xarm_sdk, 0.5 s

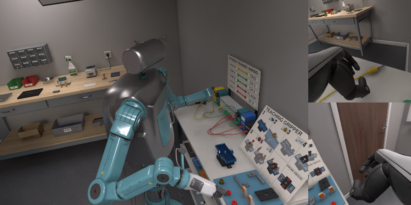R 399 -361 262, 39 60 -70, 84 -54 0, 12, tips 17 28 106, 18 66 108, 6 43 74. L 234 669 48, 13 48 -87, 97 -26 0, 12, tips 17 -28 106, 17 -66 107, 6 -43 74. Base. Camera 425 -960 933, -30 84 -45, 95 28 -13
right.set_servo_cartesian([399.2, -360.6, 262.5, 179.6, -45.8, 57.4])
right.set_gripper_position(102)
right.move_thumb(16.9, 28.1, 106.0)
right.move_index(17.6, 65.7, 108.0)
right.move_middle(6.5, 43.5, 74.3)
left.set_servo_cartesian([234.4, 669.3, 48.2, 179.9, -30.0, 75.2])
left.set_gripper_position(103)
left.move_thumb(17.2, -27.9, 106.0)
left.move_index(17.4, -65.9, 107.5)
left.move_middle(6.4, -43.1, 74.2)
base.move(0.0, 0.0, 0.0)

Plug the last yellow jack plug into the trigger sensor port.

right.set_servo_cartesian([399.2, -360.5, 262.4, 179.6, -45.8, 57.4])
right.set_gripper_position(103)
right.move_thumb(16.6, 27.3, 106.0)
right.move_index(17.6, 65.6, 108.0)
right.move_middle(6.5, 43.6, 73.8)
left.set_servo_cartesian([219.1, 712.0, 21.5, 179.9, -30.2, 73.8])
left.set_gripper_position(106)
left.move_thumb(17.1, -27.8, 106.0)
left.move_index(17.5, -66.2, 107.3)
left.move_middle(6.4, -43.2, 74.4)
base.move(0.1, 0.1, 0.0)
